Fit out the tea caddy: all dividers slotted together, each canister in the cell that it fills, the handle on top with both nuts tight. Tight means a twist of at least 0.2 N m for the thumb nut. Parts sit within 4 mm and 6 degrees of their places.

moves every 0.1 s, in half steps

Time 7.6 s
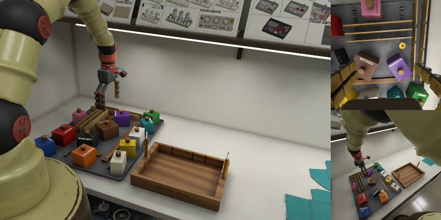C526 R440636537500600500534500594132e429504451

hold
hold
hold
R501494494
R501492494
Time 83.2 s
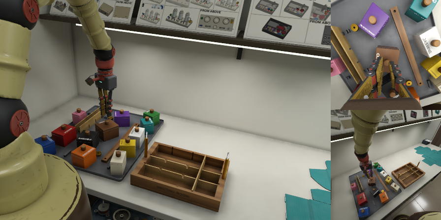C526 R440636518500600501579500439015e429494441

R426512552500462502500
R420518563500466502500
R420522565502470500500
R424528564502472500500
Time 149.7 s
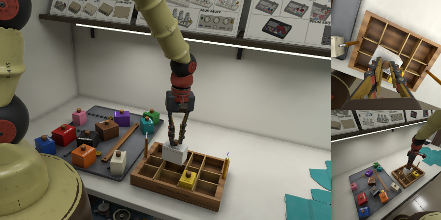C526 R517627450499600501599500512018e462480403

R505538491500494500500
R498520498
R496504498
hold
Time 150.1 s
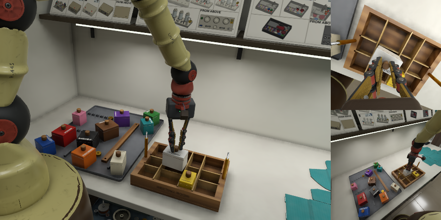C526 R518631450500600501599500513018e465483405

hold
hold
R500498500500494500500
R500500500500486500500
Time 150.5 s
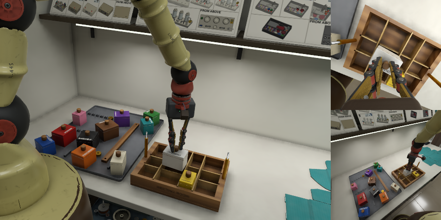C526 R518631450500600501599500515018e465483405

R500502500500486500500
R500504498
R500504498
R500506498
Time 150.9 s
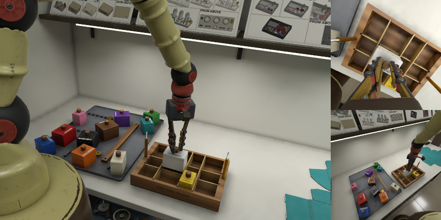C526 R518633450500600500598500520018e466483406

R498508498
R498510498
R498508498
R500508498
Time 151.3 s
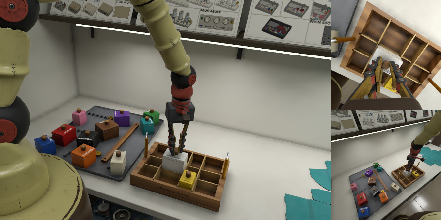C526 R518635451500600500598500520018e467485406

R500508496
R498510496
R498510496
R498510498
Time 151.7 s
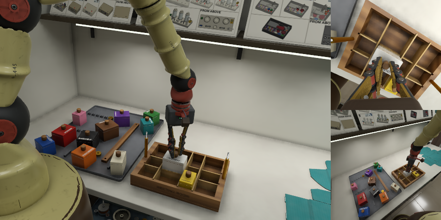C526 R518638450500600500598500520018e468486407

R500508498
R498506498
R498506498
R498508498
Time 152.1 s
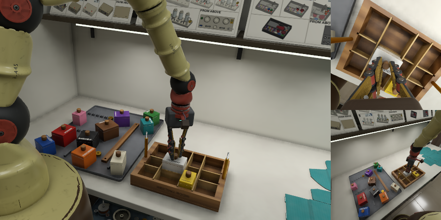C526 R518640450500600500598500520018e469487408

R500510498
R500510498
R500508498
R498508498
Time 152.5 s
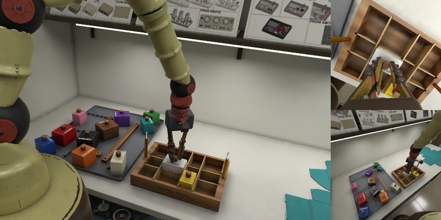C526 R518643450500600500598500520018e470489409

R498506498
R498496498
hold
hold
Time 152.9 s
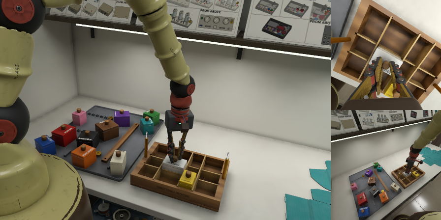C526 R518643451500600500598500520018e470489409

hold
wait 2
R498500498
R498502498
hold
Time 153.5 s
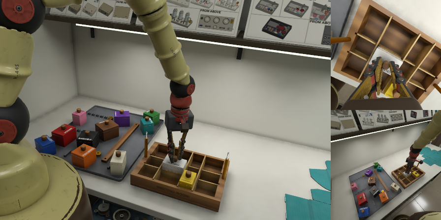C526 R518643451500600501598500520018e470489409

hold
R500496498
hold
hold
hold
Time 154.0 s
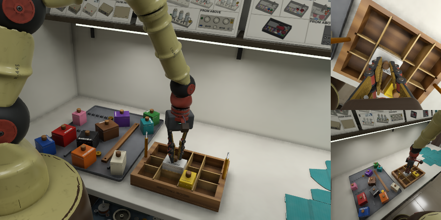C526 R518643451500600500598500520018e470489409

R498498498500500500516
hold
hold
hold
hold
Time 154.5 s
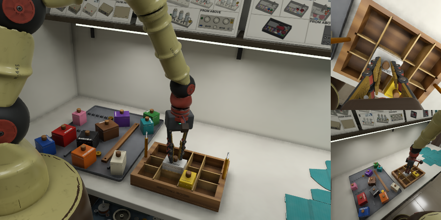C526 R518643451500600500598500520029e470489409

hold
hold
hold
R498474496
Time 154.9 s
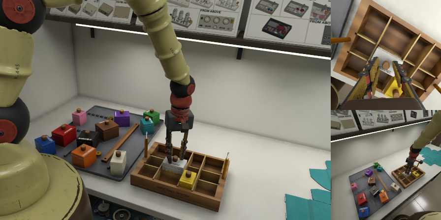C526 R518643451500600500598500520034e470489409

R491456495500498498500
R461452489
R422470479
R402486475
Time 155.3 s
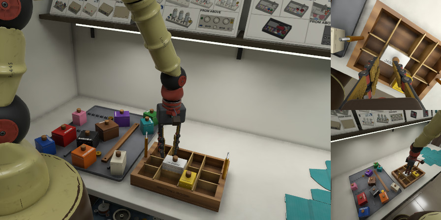C526 R508636448501600500598499521034e463483406

R398494476
R400500478
R399502482
R402502499
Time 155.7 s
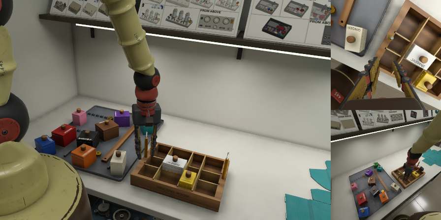C526 R488636445501600500598499521034e452478403

R403502519
R407500538
R410502546
R424522544
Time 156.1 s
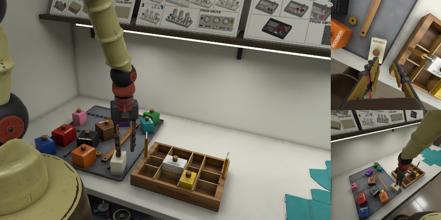C526 R469637452502600500598498521034e443477406

R444542534
R470552519
R491542507
R500522498502502502500
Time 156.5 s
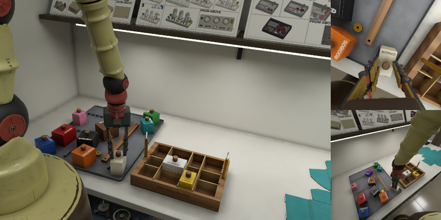C526 R464647456501600500598499521034e442483415

R500506496
hold
hold
hold
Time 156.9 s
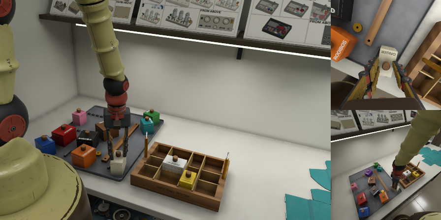C526 R464647456500600500598500520034e443483415

R500494498
R500490496500500500466
hold
hold
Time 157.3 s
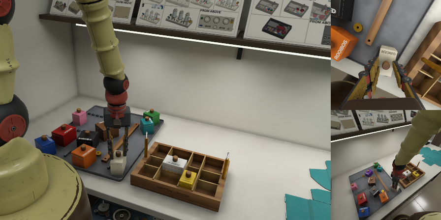C526 R464646456500600500598500520034e442483415

hold
hold
hold
hold
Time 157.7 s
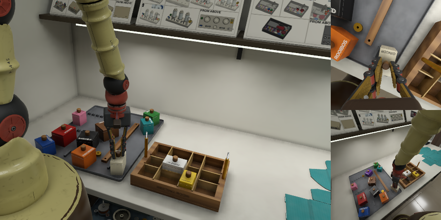C526 R464646456500600500598500520019e442483415

hold
hold
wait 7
R500472496
R500446496
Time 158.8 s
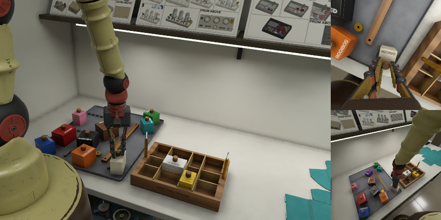C526 R464644456500600500598500520019e442482414

R502414496
R505402495
R518402488
R534418482500504502500
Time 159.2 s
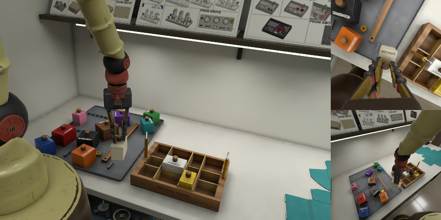C526 R466626454500600501598499520019e437472401

R560450469500508502500
R579478459498510500500
R590498452498510498500
R592500454498510498500
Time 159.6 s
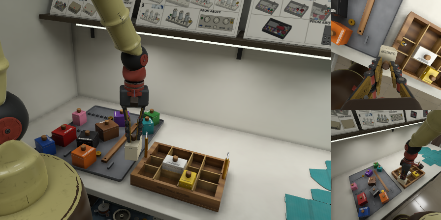C526 R481622447499600500599501513019e440470396

R592498472500510498500
R595494497500510498500
R597494517498510498500
R597496529498510498500
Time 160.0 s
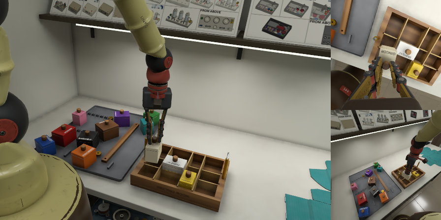C526 R500621447499600500600501507019e450473397

R597498533500510498500
R597498531502512498500
R597494527502512498500
R597494527500510498500
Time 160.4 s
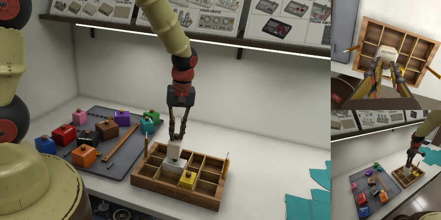C526 R519621454499600500600501499019e461478403

R597496527500510498500
R595502529500510498500
R580522523502508498500
R560542519502506498500
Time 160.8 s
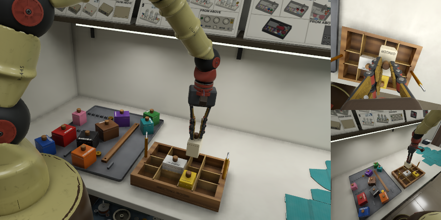C526 R537625459499600500600501493019e473486408

R531548508
R510538499
R496520496
R494506497500500498500
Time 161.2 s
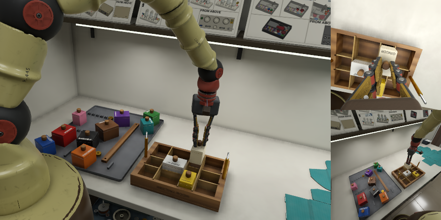C526 R540632460500600500600500492019e477492411

hold
R498498498
hold
R500496498
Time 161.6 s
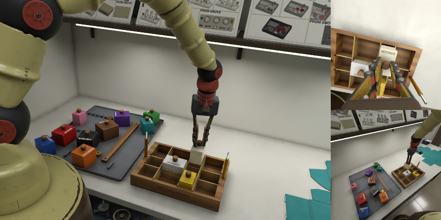C526 R540632460500600500600500492019e477492411

R500498500
R500500502
R498506502
R500508500
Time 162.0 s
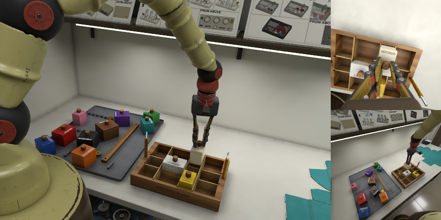C526 R540633461500600500600500492019e478493412

R498510498
R500508498
R498508498
R500508498
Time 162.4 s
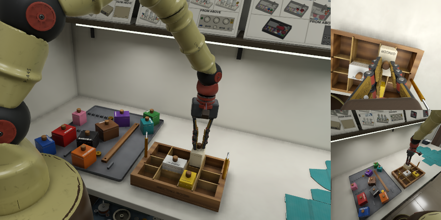C526 R540636461500600500600500492019e479494412

R498508498
R500508498
R500508498
R500508498
